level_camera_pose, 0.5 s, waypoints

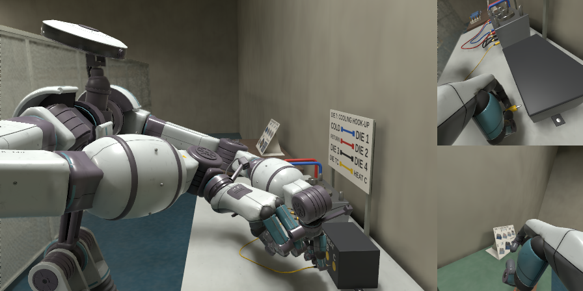R 119 307 540, 51 83 -24, 31 -44 -84, 9, tips 24 38 134, 26 79 136, 9 54 93. L 290 572 928, 16 96 -23, 9 -24 -97, 0, tips 25 -45 132, 28 -70 135, 9 -56 79. Base. Camera 619, -1 19 98, 100 3 0
R530577385551583476531456416009t500500500i500500500m500500500 L573643482516596477509476403000t500500500i500500500m500500500 B500500500

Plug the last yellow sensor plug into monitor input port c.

Rt500500499m500499500 L576643482516596477509476403000t505478487i504522486
